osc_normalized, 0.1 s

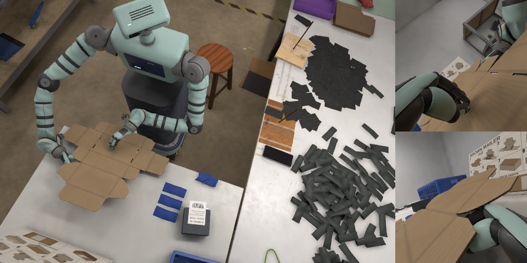R 597 -139 778, -33 85 -41, 88 43 19, 4, tips 13 31 105, 18 47 105, 4 48 106. L 474 -53 781, 69 -21 -69, -66 20 -72, 0, tips 13 -39 101, 18 -46 104, 3 -45 103. Base. Camera 806 380 1992, -42 -4 -91, -31 95 10

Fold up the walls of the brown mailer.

[-0.002, 0.000, 0.002, 0.000, 0.000, 0.000, 0.91, 0.000, 0.000, 0.000, 0.000, 0.000, 0.000, 0.000, 0.000, 0.000, 0.029, 0.007, 0.003, 0.000, 0.000, 0.000, 1.00, -0.005, 0.091, 0.035, 0.003, -0.059, 0.022, 0.000, -0.025, 0.014, 0.000, 0.000, 0.000]
